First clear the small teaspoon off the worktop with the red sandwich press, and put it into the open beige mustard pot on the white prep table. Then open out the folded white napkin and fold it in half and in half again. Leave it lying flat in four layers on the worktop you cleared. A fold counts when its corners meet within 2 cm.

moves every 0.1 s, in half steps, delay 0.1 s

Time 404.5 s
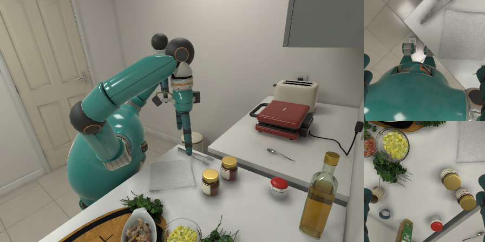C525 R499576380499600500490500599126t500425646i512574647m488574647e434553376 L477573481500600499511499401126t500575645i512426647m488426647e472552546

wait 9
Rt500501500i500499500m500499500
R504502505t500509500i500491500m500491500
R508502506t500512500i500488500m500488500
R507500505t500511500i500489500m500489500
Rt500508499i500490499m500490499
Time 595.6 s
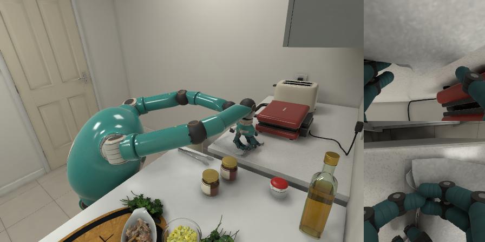C525 R570648468500600500422500563000t500492631i512502631m488502631e509597426 L592646489562578493526488596078t500548646i512453647m488453647e496598538

R502514498
R502514498
R502514498 Li500499500
R502512498
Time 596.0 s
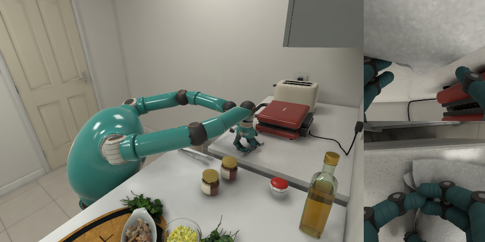C525 R570651468500600500422500563000t500492631i512502631m488502631e509599425 L592646489562578493526488596078t500548646i512453647m488453647e496598538

hold
Li500499499
hold
hold
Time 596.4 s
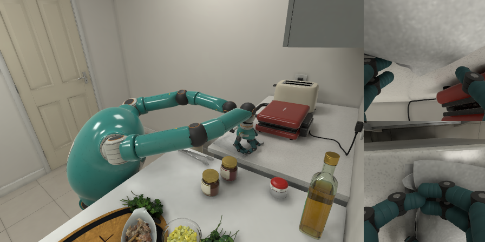C525 R570653468500600500422500563000t500492631i512502631m488502631e509600425 L592646489562578493526488596078t500548646i512453647m488453647e496598538

R502494498 Li500499500
R504488498
R504488498500502500500
R502490498 L502502500
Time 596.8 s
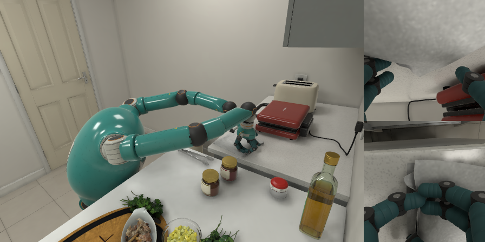C525 R571652467500600500422500563000t500492631i512502631m488502631e509599426 L592646489562578493526488596078t500548646i512453646m488453647e496598538

R502494496 L504502502i500499501
L506502504
R502506498 Li500500501
R502512500 L502502500
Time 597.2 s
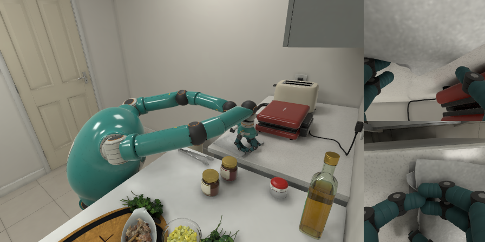C525 R571650467500600500423500563000t500492631i512502631m488502631e509599426 L593646490562578493526488596079t500548646i512451646m488453647e496598538

R502514500
R500512500 Li500502501
R500508500
hold
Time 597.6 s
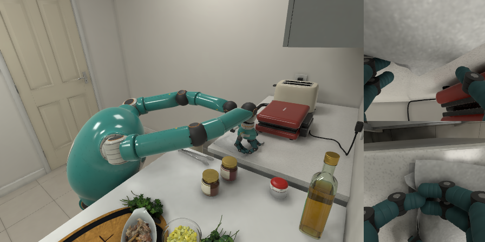C525 R571653467500600500423500563000t500492631i512502631m488502631e509600426 L593646490562578493526488596078t500548646i512451647m488453647e496598538

Li500502500
Li500502500
Rm500495497
Rt500503497i500500499m500499498 Li500503500
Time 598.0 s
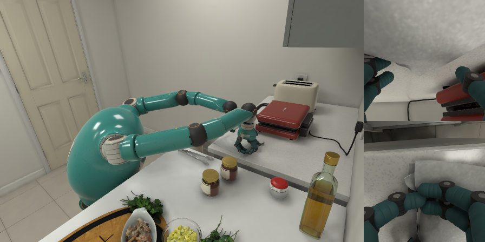C525 R571653467500600500423500563000t500492631i512502631m488502631e509600426 L593646490562578493526488596078t500548646i512452647m488453647e496598538

Rt500496498i500508499m500507499
Rt500491499i500514500m500513500
Rt500490500i500514500m500513500
Ri500509501 Li500502500
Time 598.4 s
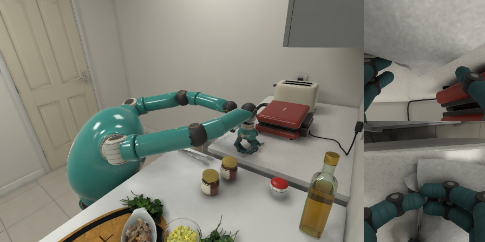C525 R571653467500600500423500563001t500489629i512507630m488508630e509600426 L593646490562578493526488596078t500548646i512453647m488453647e496598537

Rt500497500m500504500
Ri500501500
hold
hold
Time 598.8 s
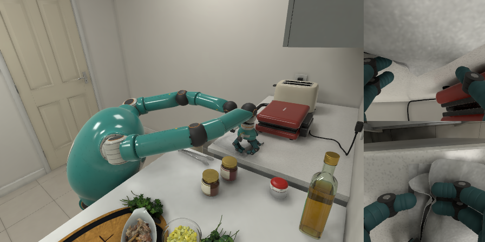C525 R571653467500600500423500563016t500482629i512516631m488516630e509600426 L593646490562578493526488596078t500548646i512453647m488453647e496599537

hold
R500492500t500496500i500504500m500504500
R500482500500498500500i500505500m500505500
R500478496t500496500 Li500502500
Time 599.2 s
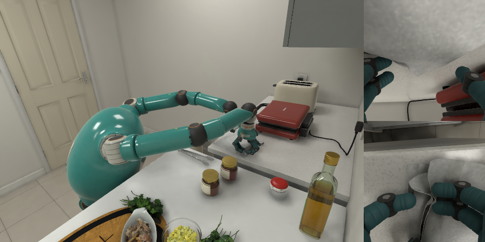C525 R571652467500600500423500563018t500482629i512517630m488517630e509600426 L593646490562578493526488596078t500548646i512453647m488453647e496599537

R500480494
R501484490
R501486488
R500492492 Li500501500
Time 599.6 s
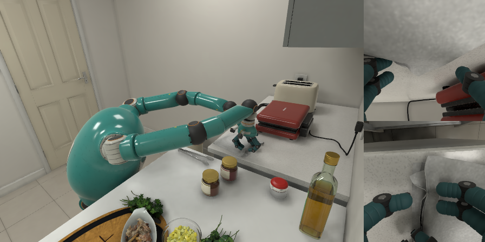C525 R571648465500600500422500563025t500478629i512521631m488521630e509598425 L593646490562578493526488596077t500548646i512453647m488453647e496599537

hold
hold
R494504494t500497500i500503500m500503500
R491506487
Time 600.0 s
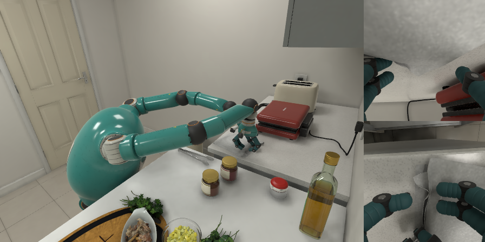C525 R571647464500600500422500563026t500478629i512521631m488521630e508597425 L593646490562578493526488596078t500548646i512453646m488453647e496599537

R491508487 Li500501500
R492512492
R496516496
R498518498
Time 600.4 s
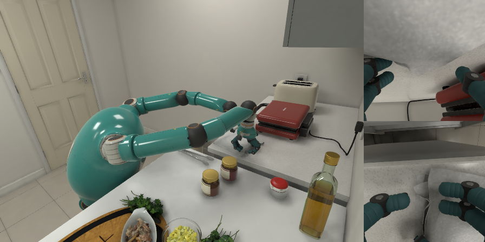C525 R569649462500600500422500563031t500475629i512524631m488523630e508597419 L593646490562578493526488596078t500548646i512453646m488453647e496599538

R500518500 Li500501500
R500518500 Li500500501
R500512500 Li500500501
Li500500501
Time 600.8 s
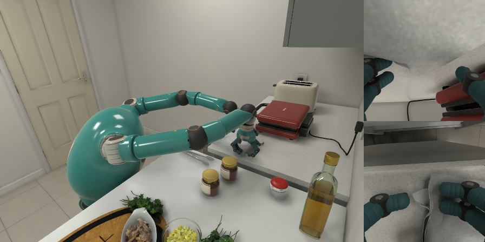C525 R569653462500600500422500563031t500475629i512524631m488524630e508599418 L593646490562578493526488596078t500548646i512453646m488453647e496599537

Li500500499
Li500500499
Rt500506500i500496500m500496500
Rt500507500i500495500m500495500
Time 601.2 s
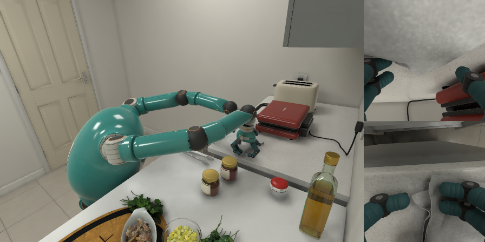C525 R569653462500600500422500563031t500475629i512524631m488524630e508599418 L593646490562578493526488596078t500548646i512453646m488453647e496599537

Ri500495500m500495500 Li500500501
Ri500495500m500495500
Ri500495500m500495500
Rt500501500i500495500m500495500
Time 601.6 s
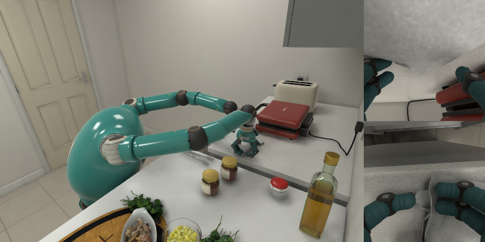C525 R569653462500600500422500563020t500482629i512519631m488518630e508599418 L593646490562578493526488596078t500548646i512453646m488453647e496599537

Rt500502500i500495500m500495500
Rt500503500i500495500m500495500
Rt500504500i500495500m500495500 Li500499501
Rt500504500i500495500m500495500
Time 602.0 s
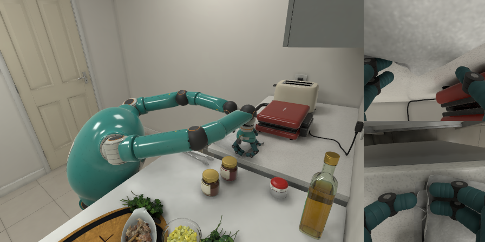C525 R569653462500600500422500563012t500484629i512513631m488513631e508599418 L593646490562578493526488596078t500548646i512453647m488453647e496598538

Rt500504500i500495500m500495500 Li500499500
Rt500504500i500495500m500495500
Rt500504500i500495500m500495500
Rt500504500i500495500m500495500 Li500499500
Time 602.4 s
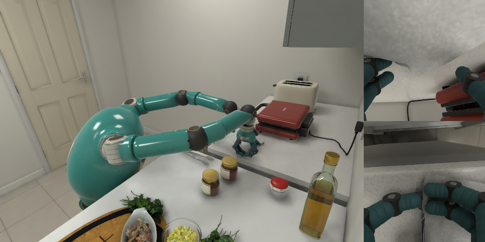C525 R569653462500600500422500563002t500488630i512507631m488507631e508599418 L593646490562578493526488596078t500548646i512453647m488453647e496598538

Rt500505500i500495500m500495500
Rt500505500i500496500m500496500
Rt500505500
Rt500505499
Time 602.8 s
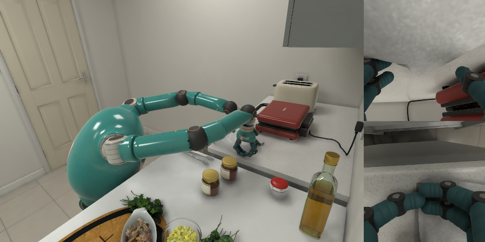C525 R569653462500600500422500563000t500492630i512502631m488503632e508599418 L593646490562578493526488596078t500548646i512453647m488453647e496598538

Rt500504499
Rt500503497i500496498m500496497
Rt500505496i500495497m500494496
Rt500506495i500494496m500493495
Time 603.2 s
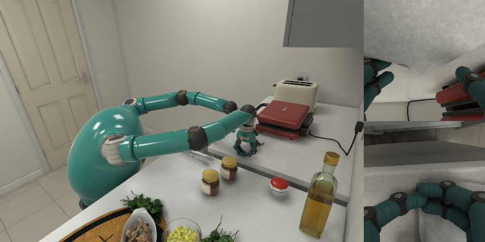C525 R569653462500600500422500563000t500494631i512502632m488503632e508599418 L593646490562578493526488596078t500548646i512453647m488453647e496598538

Rm500493496
Li500498500
hold
hold
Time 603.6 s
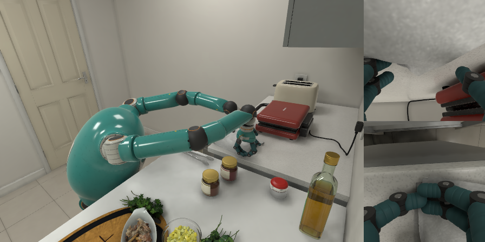C525 R569653462500600500422500563000t500494630i512501631m488503632e508599418 L593646490562578493526488596078t500548646i512453647m488453647e496598538

R500496500
R500490502500502500500
R498488502
R496490502
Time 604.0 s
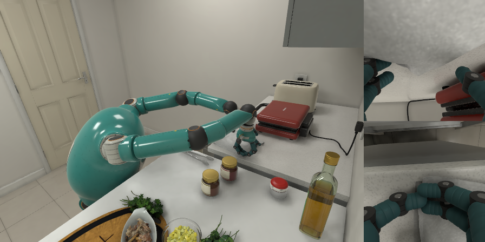C525 R569652462500600500422500563000t500494630i512501631m488503632e508599418 L593646490562578493526488596078t500548646i512453647m488453647e496598538

hold
hold
hold
R500504498500498500500
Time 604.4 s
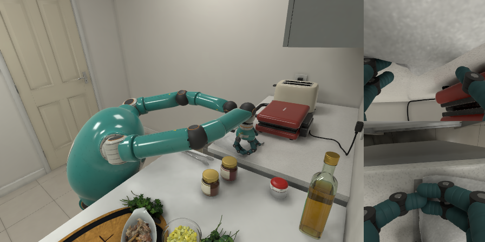C525 R568651462500600500423500563000t500494630i512500631m488503632e508598418 L593646490562578493526488596078t500548646i512453647m488453647e496598538

R498508496 Li500499500
hold
hold
hold
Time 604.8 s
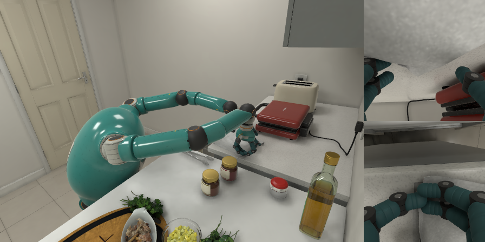C525 R568652462500600500422500563000t500494630i512500631m488503632e508599417 L593646490562578493526488596078t500548646i512453647m488453647e496598538

Rt500505497i500497498m500495497
Rt500499498i500504499m500501498
Rt500493500i500511500m500509499
Rt500491499i500513500m500511499
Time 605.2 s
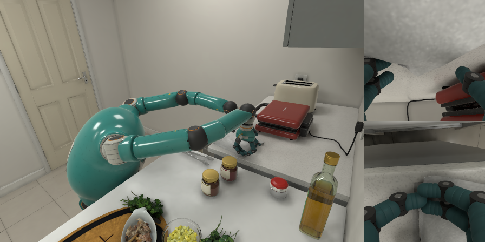C525 R568652462500600500422500563000t500494630i512501631m488503632e508599417 L593646490562578493526488596078t500548646i512453646m488453647e496599538

Rt500491500m500510500
Rt500495500
Rt500498500
hold
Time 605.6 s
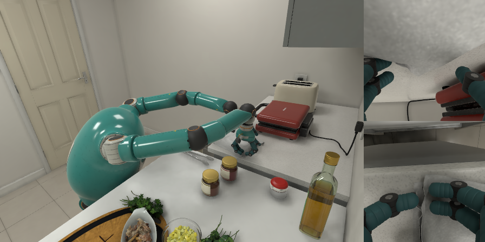C525 R568652462500600500422500563012t500484629i512513631m488514631e508599417 L593646490562578493526488596078t500548646i512453646m488453647e496599538

hold
hold
R502492500
R502484500
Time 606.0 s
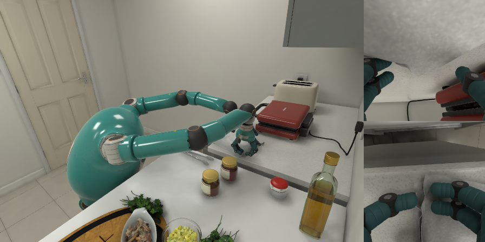C525 R568652462500600500422500563013t500484629i512514631m488515631e508599417 L593646490562578493526488596078t500548646i512453646m488453647e496599538

R502478500
R504478500t500497500i500504500m500504500
R506478502t500495500i500505500m500505500
R508476502t500497500i500504500m500503500
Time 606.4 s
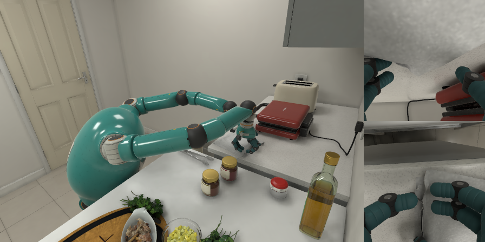C525 R569647462500600500422500563014t500484629i512515631m488515631e508597418 L593646490562578493526488596078t500548646i512453646m488453647e496599538

R508476502t500492501i500508500m500508500
R508478502
R506486502t500495500
hold
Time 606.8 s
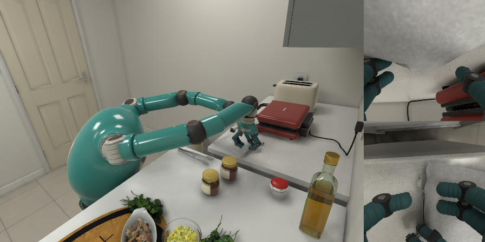C525 R570642462500600500422500563029t500476630i512522631m488522631e508595422 L593646490562578493526488596078t500548646i512453646m488453647e496599537

hold
hold
R494498504502500502500t500497500i500503500m500503500 Li500498501
R488496507506500506500t500491503i500511505m500511505
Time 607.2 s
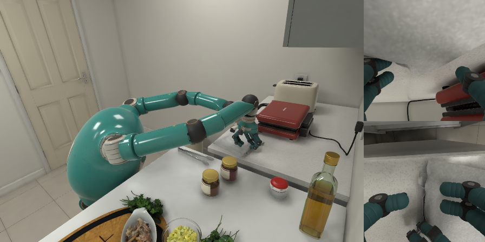C525 R571641463500600500422500563033t500474629i512525631m488525631e508594423 L593646490562578493526488596078t500548646i512453646m488453647e496599537

R485496509508500508500t500488510i500517514m500517514
R487498509508500508500t500486514 Li500498500
R487498509506500508500t500490511
R485496509506500508500i500503503m500502503
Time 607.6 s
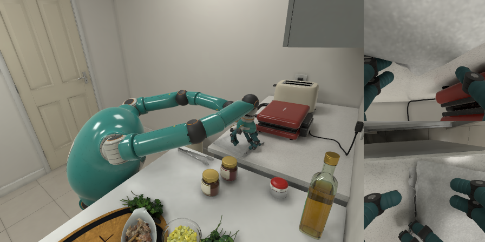C525 R568641465495600505422493563061t500462638i512540642m488541642e508595423 L593646490562578493526488596078t500548646i512453647m488453647e496598538

R485496511506500508500i500501501
R485496509508500508500
R485496509508500508500t500499499
R488498507506500506500
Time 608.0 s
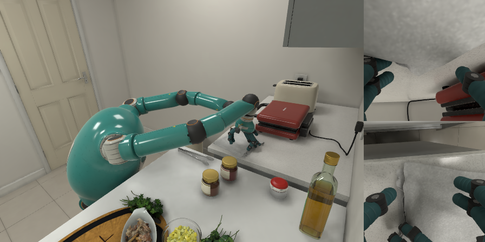C525 R564640467489599509423485562069t500457644i512543645m488543645e508595423 L593646490562578493526488596078t500548646i512453647m488453647e496598538

R492498506
hold
hold
hold
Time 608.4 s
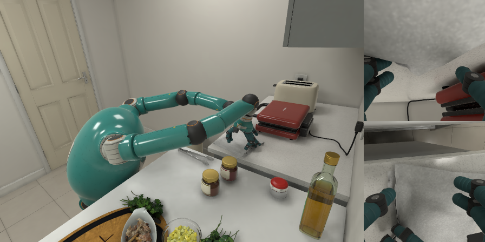C525 R562639468486598512423482562070t500456644i512543645m488543645e508595422 L593646490562578493526488596078t500548646i512453647m488453647e496598538

R502518500500500502500
R502534500 Li500498500
R504540500
R502536498
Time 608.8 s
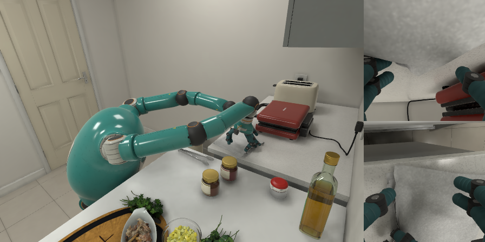C525 R562643468485598512424481562070t500456644i512543645m488543645e508597422 L593646490562578493526488596078t500548646i512453647m488453647e496598538

R502524500 Li500498500
Li500498500
R500500500 Li500498499
hold
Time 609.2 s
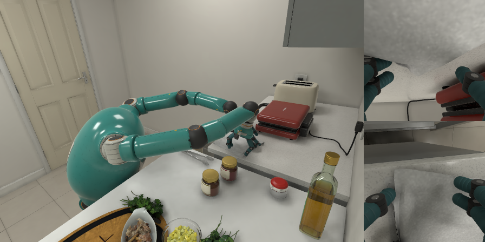C525 R563648468485598512424481562070t500456644i512543645m488543645e509600421 L593646490562578493526488596078t500548646i512453647m488453647e496598538

R500500500t500500501i500500501m500501501
R500504500
R500506500
R500508500
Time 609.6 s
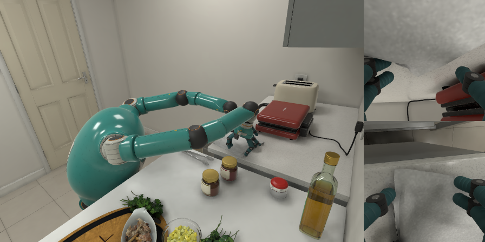C525 R563648468485598512424481562071t500456645i512543646m488544646e509600421 L593646490562578493526488596078t500548646i512452646m488453647e496599537

R500500500 Li500498501
Rt500499500
hold
hold
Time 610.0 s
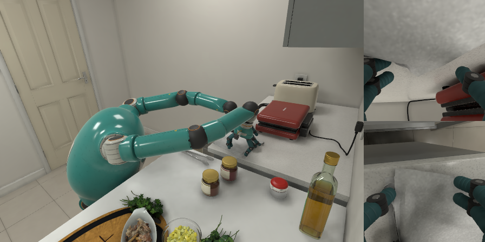C525 R563648468485598512424481562071t500456645i512543646m488544646e509600421 L593646490562578493526488596078t500548646i512452646m488453647e496599537

hold
hold
hold
Li500499501
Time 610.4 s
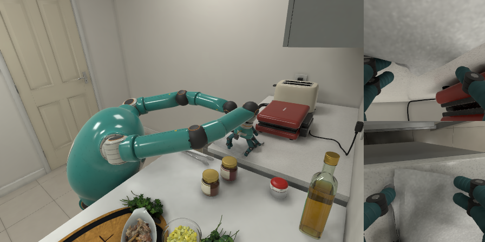C525 R563648468485598512424481562071t500455645i512543646m488544646e509600421 L593646490562578493526488596078t500548646i512452647m488453647e496598538

hold
R498502498
Li500499500
R498500496
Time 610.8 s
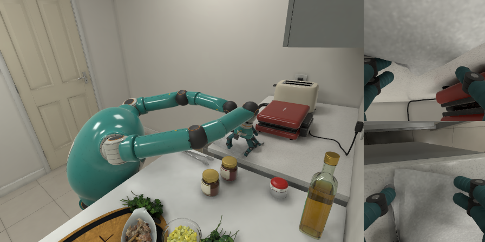C525 R562648468485598512424481562071t500455645i512543646m488544646e509600420 L593646490562578493526488596078t500548646i512452647m488453647e496598538

R496500496
R496502498
R496502498
hold
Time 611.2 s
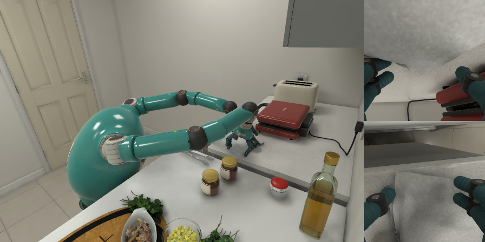C525 R561648467485598512424481562071t500455645i512543646m488544646e509600419 L593646490562578493526488596078t500548646i512452647m488453647e496598538

R498500496
Rt500501500
hold
hold
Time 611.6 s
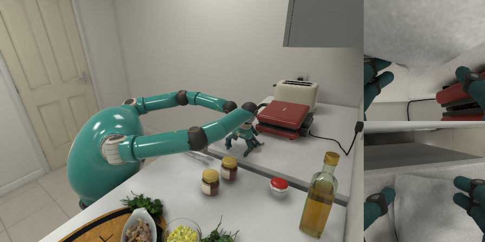C525 R561648467485598512424481562071t500455645i512543646m488544646e508600417 L593646490562578493526488596078t500548646i512452647m488453647e496598538

R502488500 Li500499500
R502474500502500500500
R504468502
R508468506
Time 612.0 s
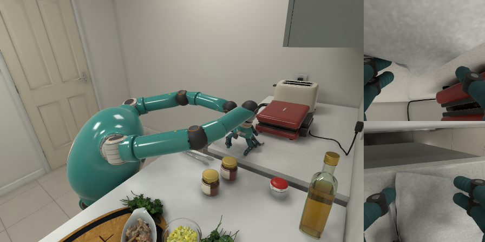C525 R561645467485598512424481562071t500456645i512543646m488544646e508598418 L593646490562578493526488596078t500548646i512453647m488453647e496598538

R509470513
R509472515
R505484510
R502494504 Li500500499
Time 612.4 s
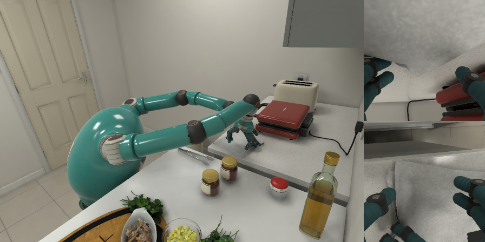C525 R563639469485598513424480562071t500456645i512543646m488544646e508595424 L593646490562578493526488596078t500548646i512452647m488453647e496598538

hold
hold
L504500500
L508500500i500500501
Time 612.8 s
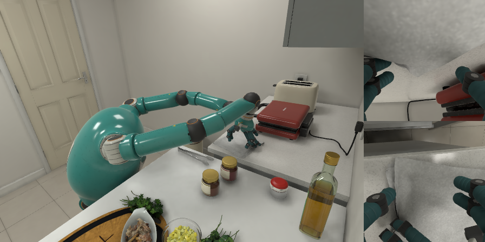C525 R563638469485598513424480562071t500456645i512543646m488544646e508595426 L593646490562578493526488596078t500548646i512452646m488453647e496599537

L510500501
L508502498
L508502498
L510502499
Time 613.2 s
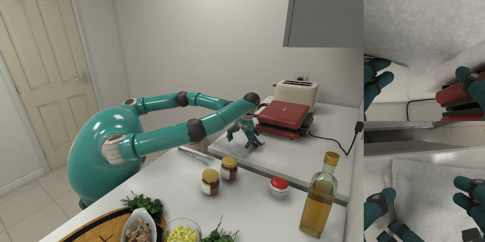C525 R563638469485598513424481562071t500456645i512543646m488544646e508595426 L594646490562578493526488596078t500548646i512452646m488453647e496600535

L510502501
L508502500
hold
Li500501501
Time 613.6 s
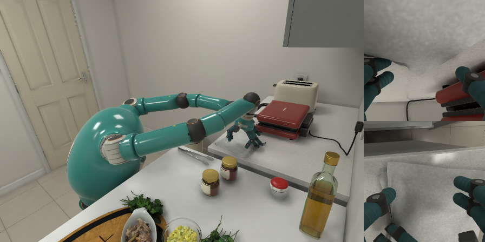C525 R563638469485598513424481562071t500456645i512543646m488544646e508595425 L596646490562578493526488596078t500548646i512452646m488453647e496601532

L502502500
hold
R502500498t500503496i500496494m500496494 L504502498
R510502495496500498500t500508491i500488484m500488484 L506498496498500494500
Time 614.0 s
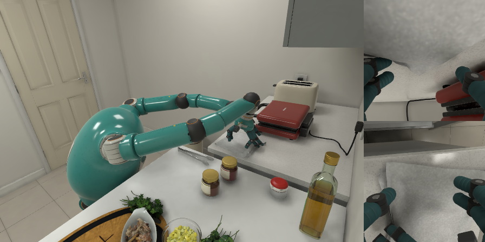C525 R563638469485598513424481562071t500456645i512543646m488544646e508595425 L596646490562578493526488596078t500548646i512453647m488453647e496601532

R519506491494500494500t500511486m500488486 L510492493499500490500
R519510489492500492500t500510488i500490490m500489490 L508482494499498490500
R519512487492500492500t500507493i500491497m500490497 L504478494498500492500i500500499
R519512487494500492500i500495500m500497499 L502476498498500492500
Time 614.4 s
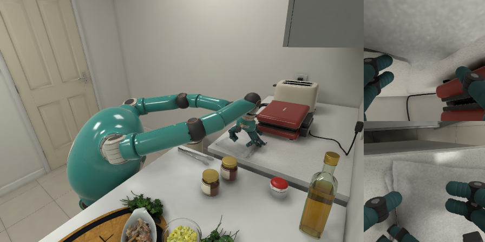C525 R566639468489599509423486562046t500467632i512531631m488530632e508595427 L598644488566575493525488596077t500548646i512453647m488453647e496601532

R519514489494500492500t500503500i500495500m500495500 L500476500498500492500
R519516487492500492500t500505500 L500476500498500494500i500499500
R517514489492500494500t500500501i500497499m500496499 L500476500498500494500
R519514489494500494500t500501499i500496499m500496499 L498476500498500494500
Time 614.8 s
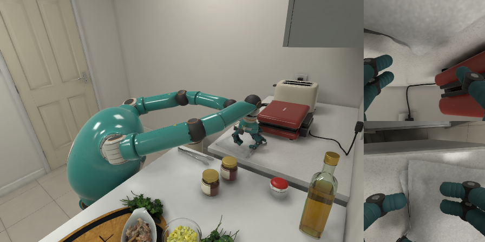C525 R570642465495600504422494562035t500472630i512524631m488524631e508596428 L598639488570571492524487596077t500548646i512453646m488453647e496597535

R517512491494500492500i500499500m500499500 L500478502498500494500
R510508495t500503499i500499500m500498500 L500486500498500496500
Rt500501500i500501500m500501500
Rt500502500i500501500
